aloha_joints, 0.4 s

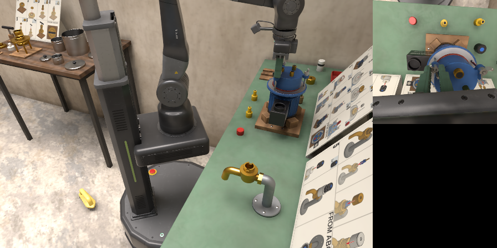R joints 15 10 92 0 78 14, 398 -157 987, 0 0 -100, 47 88 0, 14. Torso joints 320. Base. Camera -49 -948 1459, 12 78 -61, 98 -20 -6
[0.256, 0.173, 1.603, -0.003, 1.368, 0.237, 0.13, 0.320, 0.000, 0.000, 0.000]

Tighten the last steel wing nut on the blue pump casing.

[0.253, 0.171, 1.606, -0.003, 1.368, 1.164, 0.06, 0.320, 0.000, 0.000, 0.000]
